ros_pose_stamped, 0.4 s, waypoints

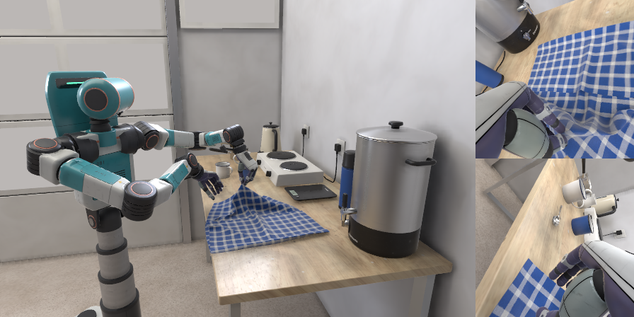R 269 358 951, 45 21 -87, -42 91 0, 40, tips 15 20 122, 21 75 123, 4 75 123, -12 76 119, -28 78 107. L 384 437 1007, -21 -1 -98, -97 -8 21, 0, tips 15 -40 123, 21 -53 121, 2 -48 123, -13 -48 119, -28 -50 106. Camera 1087 -608 1478, -56 78 -28, 82 57 -2
right_pose: {position: {x: 0.2691, y: 0.3581, z: 0.9509}, orientation: {x: -0.209, y: 0.944, z: 0.054, w: 0.251}}
right_gripper: {position: 0.0401}
right_thumb: {thumb_x: 0.0147, thumb_y: 0.0202, thumb_z: 0.1223}
right_index: {index_x: 0.0210, index_y: 0.0754, index_z: 0.1229}
right_middle: {middle_x: 0.0040, middle_y: 0.0752, middle_z: 0.1231}
right_ring: {ring_x: -0.0123, ring_y: 0.0761, ring_z: 0.1192}
right_little: {little_x: -0.0277, little_y: 0.0777, little_z: 0.1072}
left_pose: {position: {x: 0.3835, y: 0.4374, z: 1.0068}, orientation: {x: 0.733, y: -0.673, z: -0.073, w: 0.076}}
left_gripper: {position: 0.0000}
left_thumb: {thumb_x: 0.0147, thumb_y: -0.0397, thumb_z: 0.1233}
left_index: {index_x: 0.0212, index_y: -0.0529, index_z: 0.1205}
left_middle: {middle_x: 0.0022, middle_y: -0.0483, middle_z: 0.1234}
left_ring: {ring_x: -0.0128, ring_y: -0.0478, ring_z: 0.1193}
left_little: {little_x: -0.0279, little_y: -0.0501, little_z: 0.1062}

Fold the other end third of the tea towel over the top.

right_pose: {position: {x: 0.2699, y: 0.3670, z: 0.9459}, orientation: {x: -0.197, y: 0.943, z: 0.058, w: 0.261}}
right_gripper: {position: 0.0399}
right_thumb: {thumb_x: 0.0148, thumb_y: 0.0203, thumb_z: 0.1223}
right_index: {index_x: 0.0208, index_y: 0.0746, index_z: 0.1236}
right_middle: {middle_x: 0.0040, middle_y: 0.0755, middle_z: 0.1226}
right_ring: {ring_x: -0.0123, ring_y: 0.0759, ring_z: 0.1191}
right_little: {little_x: -0.0276, little_y: 0.0784, little_z: 0.1074}
left_pose: {position: {x: 0.3833, y: 0.4373, z: 1.0071}, orientation: {x: 0.732, y: -0.673, z: -0.072, w: 0.075}}
left_thumb: {thumb_x: 0.0206, thumb_y: -0.0766, thumb_z: 0.1016}
left_index: {index_x: 0.0196, index_y: -0.0348, index_z: 0.1128}
left_middle: {middle_x: 0.0056, middle_y: -0.0372, middle_z: 0.1172}
left_little: {little_x: -0.0278, little_y: -0.0499, little_z: 0.1065}
